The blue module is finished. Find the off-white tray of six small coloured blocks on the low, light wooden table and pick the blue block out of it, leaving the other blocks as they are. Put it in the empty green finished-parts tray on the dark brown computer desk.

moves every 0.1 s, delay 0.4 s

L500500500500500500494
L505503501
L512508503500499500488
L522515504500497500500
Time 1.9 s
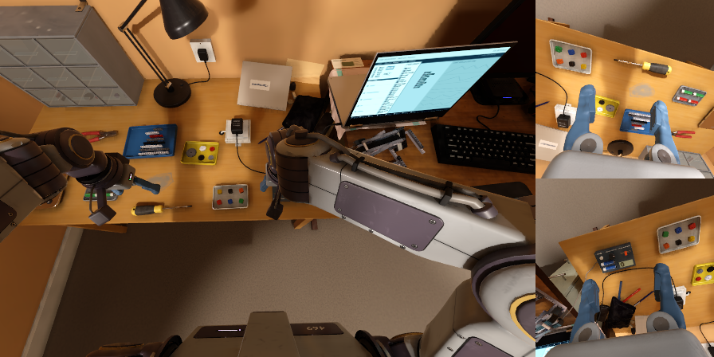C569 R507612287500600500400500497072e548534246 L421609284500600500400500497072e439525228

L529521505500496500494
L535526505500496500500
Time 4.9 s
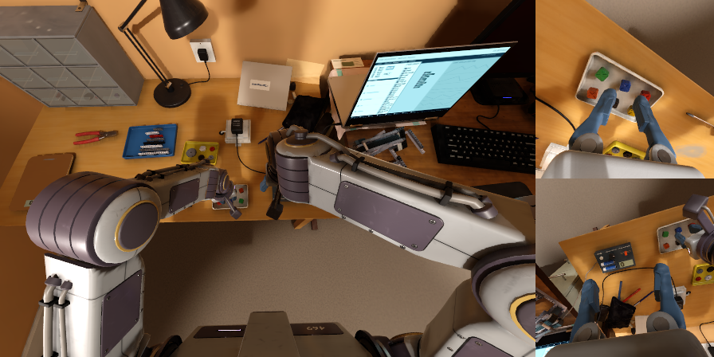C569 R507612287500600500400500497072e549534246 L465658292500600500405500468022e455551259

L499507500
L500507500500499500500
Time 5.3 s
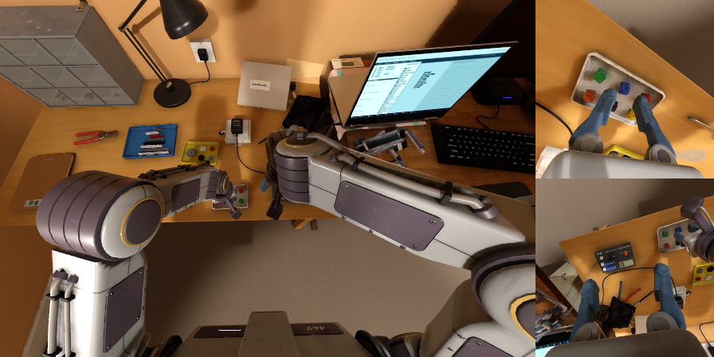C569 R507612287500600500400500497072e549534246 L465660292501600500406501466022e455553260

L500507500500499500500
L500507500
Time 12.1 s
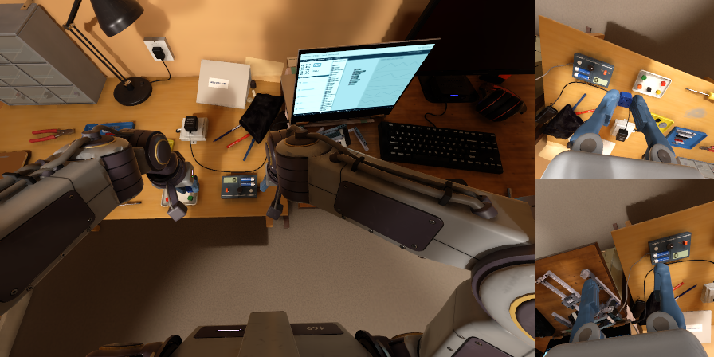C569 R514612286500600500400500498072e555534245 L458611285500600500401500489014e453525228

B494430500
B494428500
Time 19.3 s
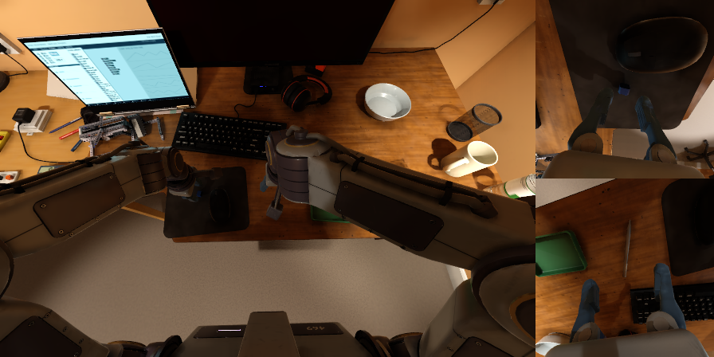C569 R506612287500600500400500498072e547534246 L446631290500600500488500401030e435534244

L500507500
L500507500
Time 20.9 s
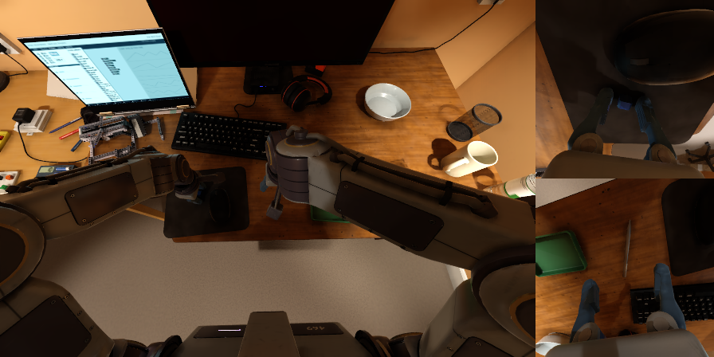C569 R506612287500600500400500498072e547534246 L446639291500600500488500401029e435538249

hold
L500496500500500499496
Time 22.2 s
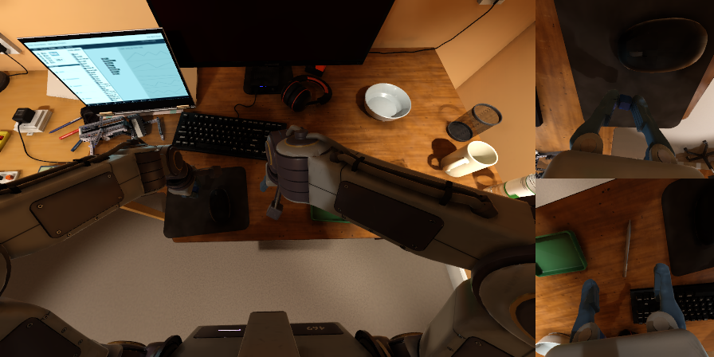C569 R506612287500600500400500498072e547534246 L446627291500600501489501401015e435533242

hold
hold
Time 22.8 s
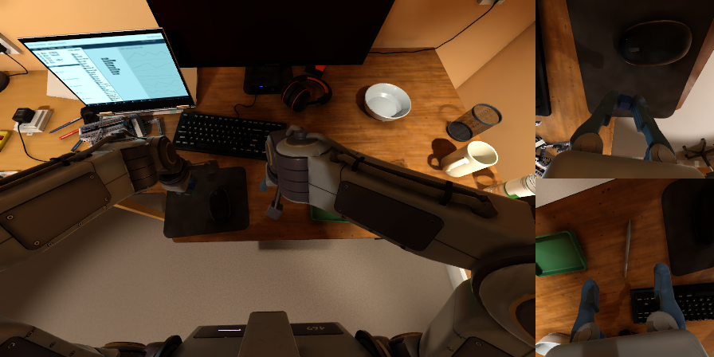C569 R506612287500600500400500498072e547534246 L446622291500600500489500401015e435531239

B496466500
B495456500
B494448500
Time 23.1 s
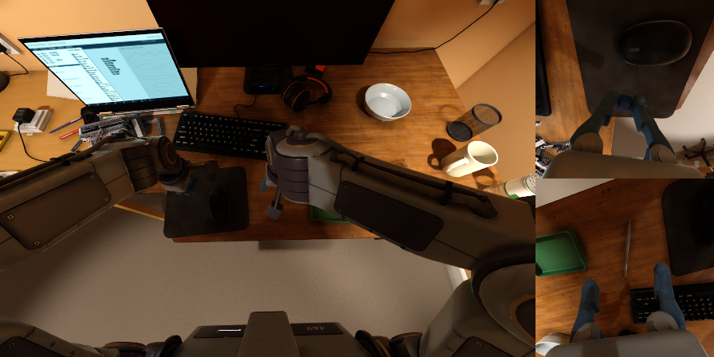C569 R506612287500600500400500498072e549534245 L446622291500600500489500401015e437531239

B493442501
B492436501
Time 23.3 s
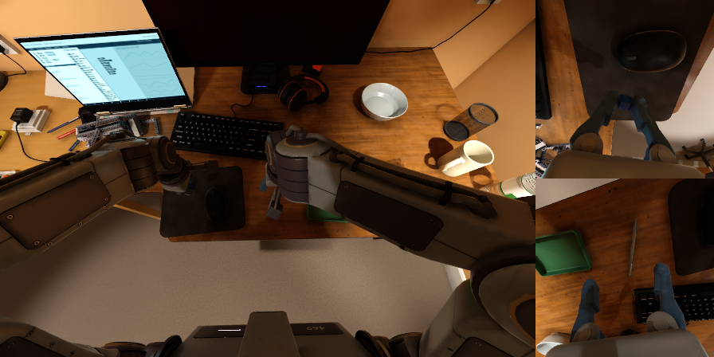C569 R513611287500600500400500497072e556533246 L453622290500600500489500401015e444530239

B491432501
B491429500
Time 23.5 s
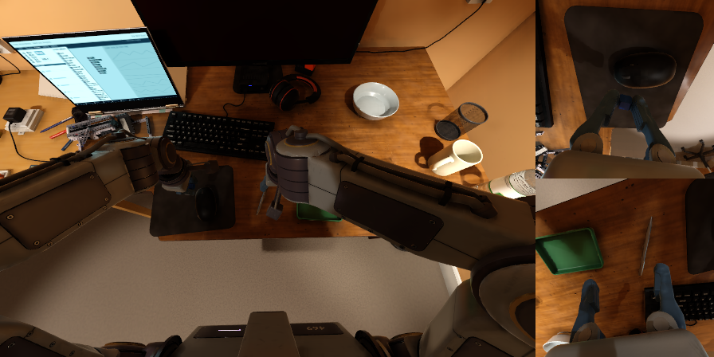C570 R513614286500600500400500498072e557536244 L453624289500600500489500401015e445533238

B491429500
B491429500
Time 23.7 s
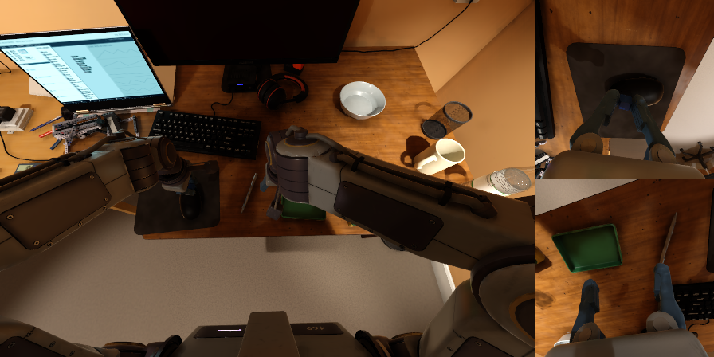C569 R516612289500600500400500497072e561534247 L456622292500600500489500401015e449531240

B492431500
B492434500
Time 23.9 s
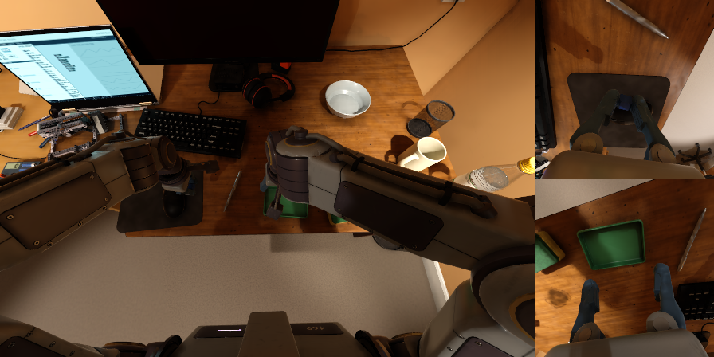C569 R515612288500600500400500498072e560534246 L455623291500600500489500401015e448531240

B493439500
B493445501
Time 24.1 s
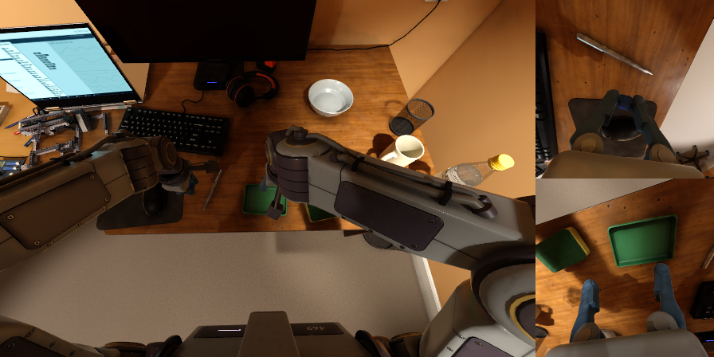C569 R514612287500600500400500497072e559534246 L454623290500600500490500401015e447532238

B494453501
B495461500
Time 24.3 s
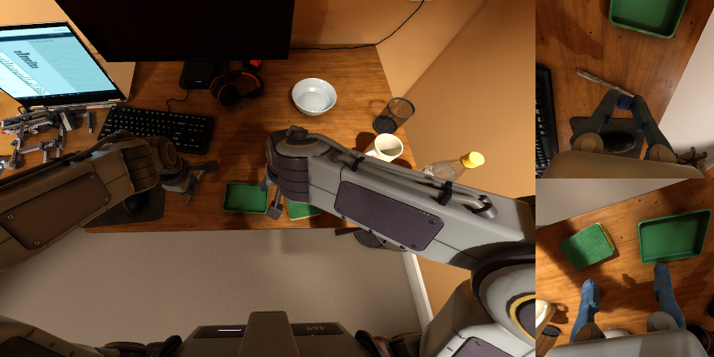C568 R513615284500600500400500498072e557537243 L453625288500600500489500401015e445534236

B496471500
B498480500
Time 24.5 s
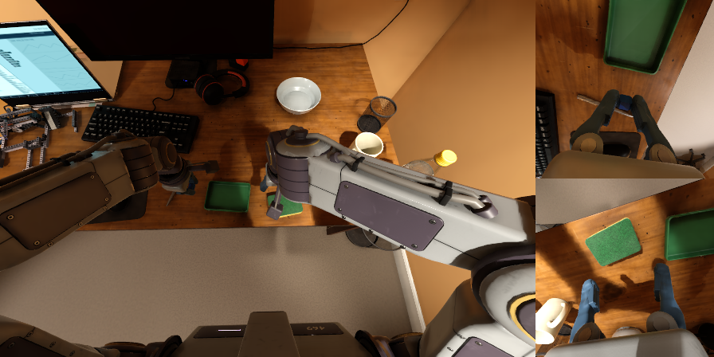C569 R517611285500600500400500497072e561533244 L457622288500600500489500401015e448531237

hold
hold
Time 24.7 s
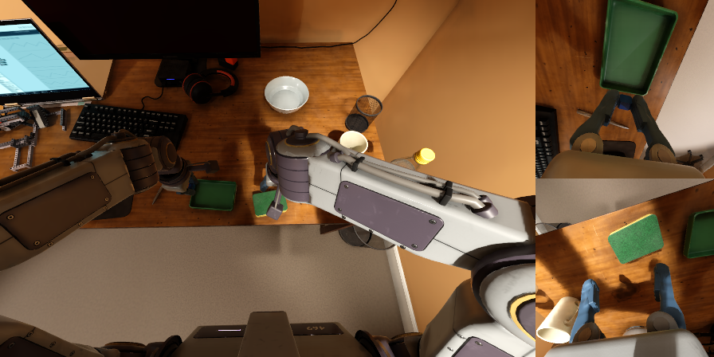C569 R511613286500600500400500497072e553534245 L451623289500600500490500401015e441532238

hold
hold
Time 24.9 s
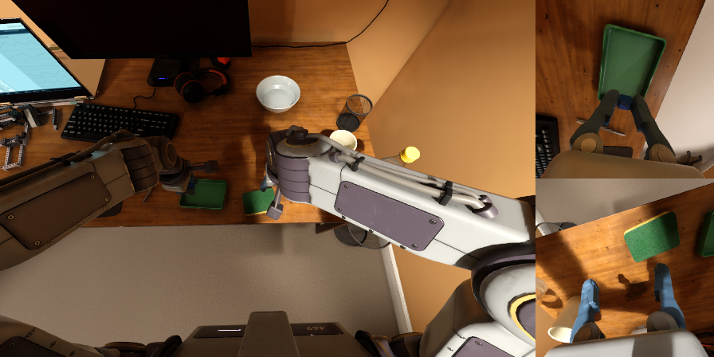C569 R509611288500600500400500497072e550533247 L449622291500600500490500401015e438530240

hold
hold
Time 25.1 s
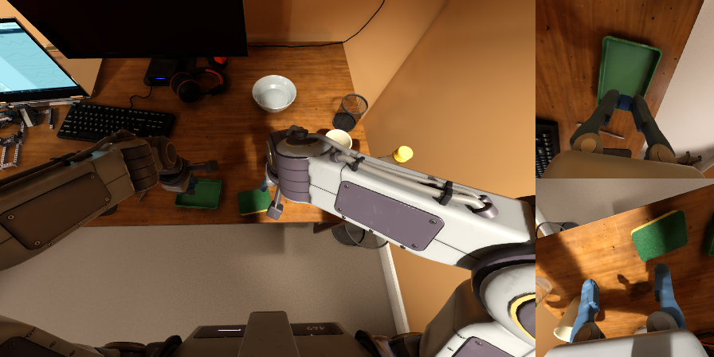C569 R510607289500600500400500498072e551529248 L450618292500600500489500401015e438526241

hold
hold
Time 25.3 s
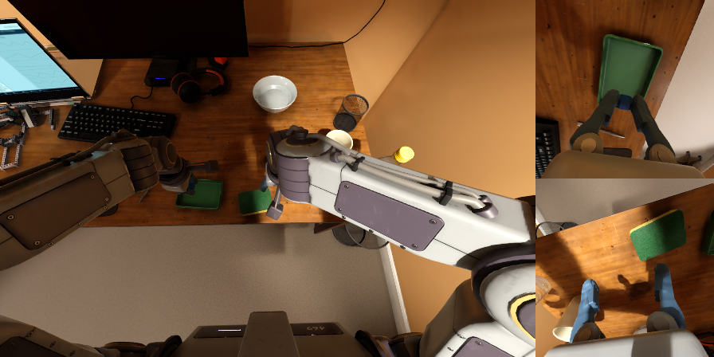C569 R508611287500600500400500498072e550533246 L448622291500600500489500401015e437531240

L500501500
L500503500
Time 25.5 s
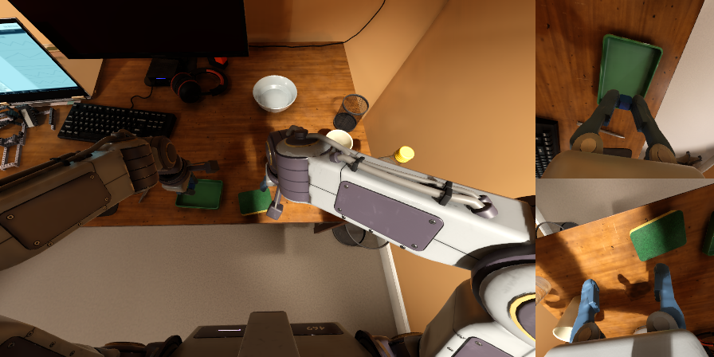C569 R509611287500600500400500498072e550533246 L449622291500600500488500401015e438531240

L500505500
L501506500
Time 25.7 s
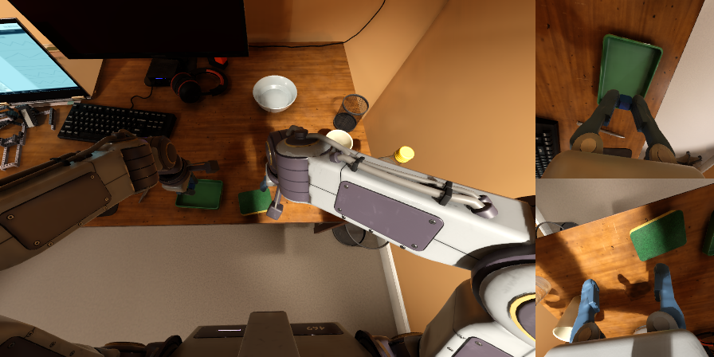C569 R509611287500600500400500498072e550533246 L449622291500600500488500401015e438531240

L501506500
L501507500
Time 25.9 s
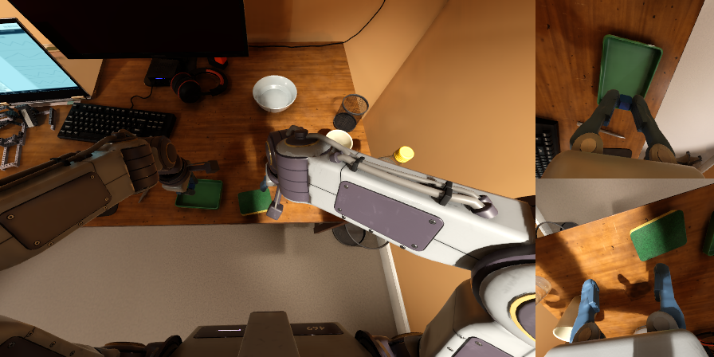C569 R509611287500600500400500498072e550533246 L448622291500600500488500401015e437531240

L500507500
L500508500
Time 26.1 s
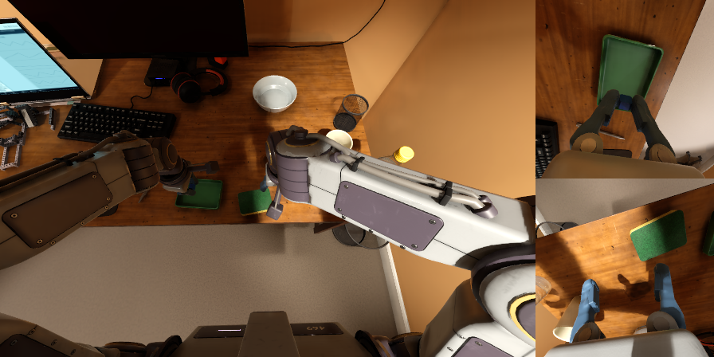C569 R509611287500600500400500498072e550533246 L449623291500600500489500401015e437531240

L499507500
L500507500
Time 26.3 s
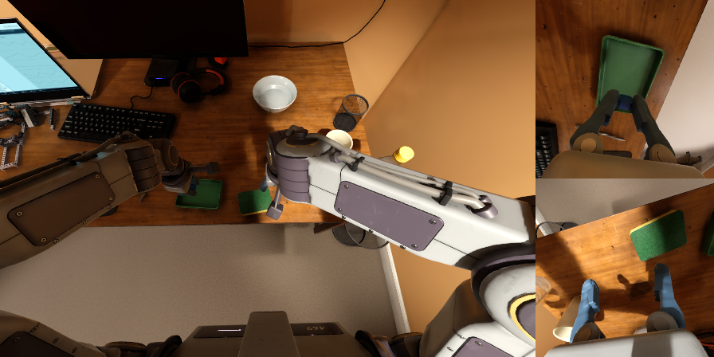C569 R509611287500600500400500498072e550533246 L449624291500600500489500401015e438532241

L500507500
L500507499
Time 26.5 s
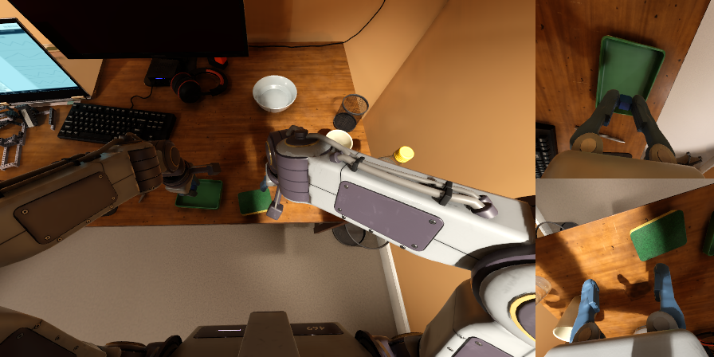C569 R509611287500600500400500498072e550533246 L449626291500600500488500401015e437532242

L500507500
L500507500
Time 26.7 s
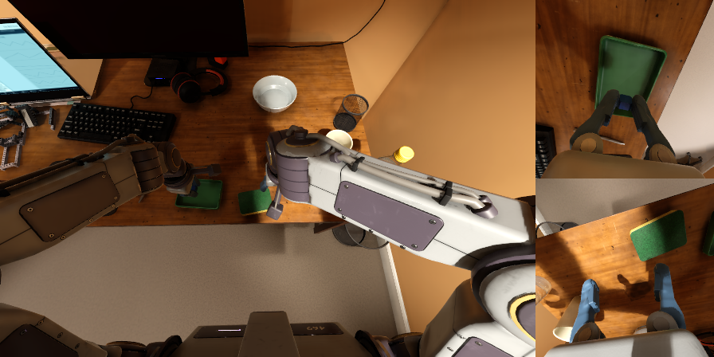C569 R509611287500600500400500498072e550533246 L449627291500600500488500401015e437533242

L500507501
L500508501
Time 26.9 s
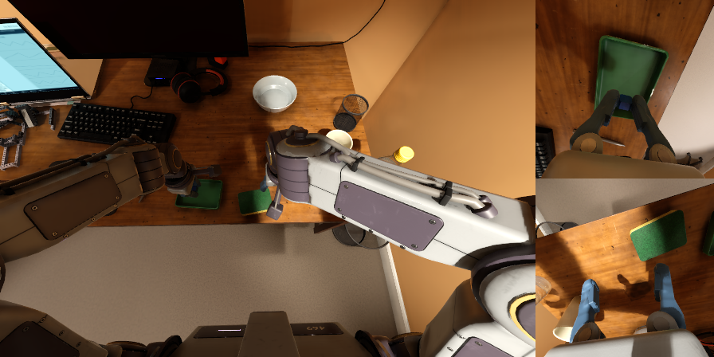C569 R509611287500600500400500498072e550533246 L449628291500600500488500401015e437533243

L500508500
L500508500
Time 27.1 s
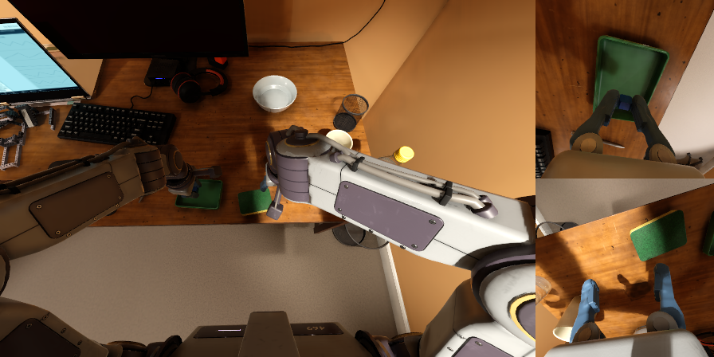C569 R509611287500600500400500498072e550533246 L449629291500600500488500401015e437534244

L500507500
L500507500
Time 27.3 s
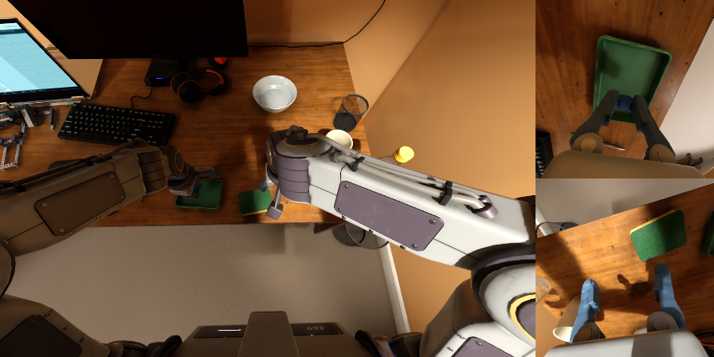C569 R509611287500600500400500498072e550533246 L449631291500600500488500401015e437534245

L500507500
L500507500
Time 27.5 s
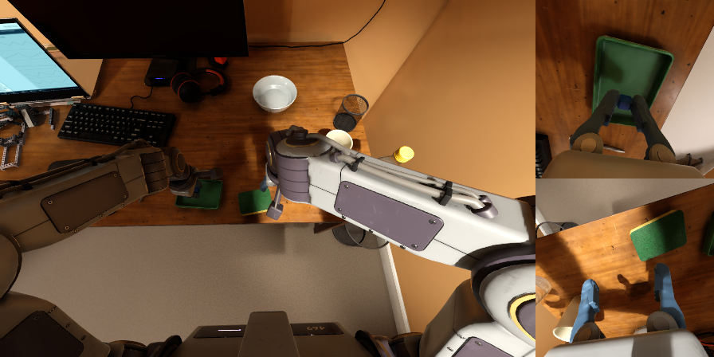C569 R509611287500600500400500498072e550533246 L449632291500600500488500401015e437535245

L500507500
L499507500
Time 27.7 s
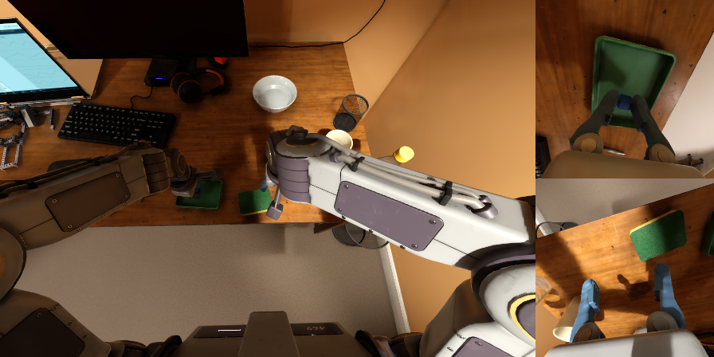C569 R509611287500600500400500498072e550533246 L449633291500600500488500401015e437535246

L499507500
L500507499
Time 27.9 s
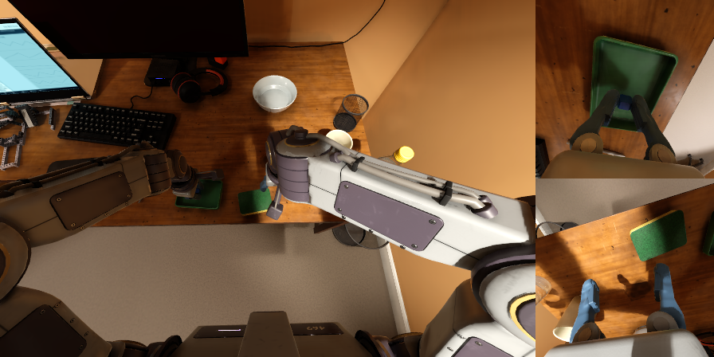C569 R509611287500600500400500498072e550533246 L449635291500600500488500401015e437536247

L500507500
L500506500
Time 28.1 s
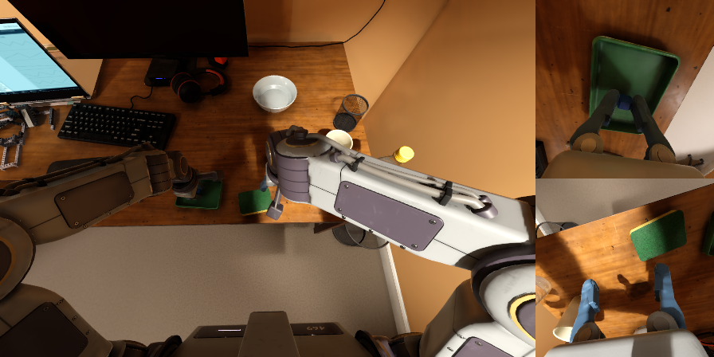C569 R509611287500600500400500498072e550533246 L449636291500600500489500401015e437537247

L500506500
L500500500
